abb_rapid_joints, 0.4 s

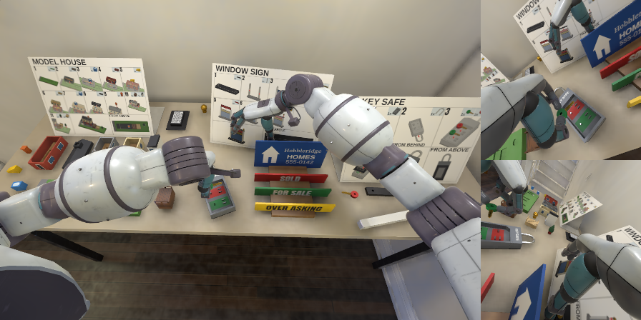R joints 70 21 -60 85 77 -65 -38, 699 106 100, 1 8 -100, 7 99 8, 119, tips 21 -14 152, 30 130 154, 6 130 154. L joints 39 51 -46 139 23 -104 75, 455 197 103, -18 1 -98, -94 -29 17, 7, tips 25 -38 134, 27 -75 136, 9 -56 78. Torso joints 510. Base. Head 14 54. Camera 165 18 691, 57 14 -81, 25 -97 0
T_ROB_R: MoveAbsJ [69.8,20.9,-59.5,85.1,77.3,-64.6,-38.5], vmax, fine, tool0;
T_ROB_R: g_MoveTo 119.0;
T_ROB_R: Set_thumb [21.3,-13.5,151.9];
T_ROB_R: Set_index [29.9,129.6,153.6];
T_ROB_R: Set_middle [5.8,130.3,154.5];
T_ROB_L: MoveAbsJ [39.1,50.8,-46.0,139.4,23.1,-103.6,74.9], vmax, fine, tool0;
T_ROB_L: g_MoveTo 7.3;
T_ROB_L: Set_thumb [24.7,-37.7,133.5];
T_ROB_L: Set_index [26.5,-74.8,135.6];
T_ROB_L: Set_middle [8.7,-56.1,78.3];
Set_torso [510.3];
Set_base [0.0,0.0,0.0];
Set_head [14.3,54.3];

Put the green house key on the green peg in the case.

T_ROB_R: MoveAbsJ [69.7,21.0,-59.5,85.1,77.3,-64.5,-38.5], vmax, fine, tool0;
T_ROB_R: Set_thumb [21.3,-13.4,152.0];
T_ROB_R: Set_index [30.0,129.5,153.6];
T_ROB_R: Set_middle [5.7,130.2,154.5];
T_ROB_L: MoveAbsJ [35.4,48.1,-50.8,135.8,16.2,-102.1,78.3], vmax, fine, tool0;
T_ROB_L: g_MoveTo 0.0;
T_ROB_L: Set_thumb [25.3,-44.8,130.7];
T_ROB_L: Set_index [27.9,-68.5,132.1];
T_ROB_L: Set_middle [8.8,-56.1,78.2];
Set_head [14.2,54.2];
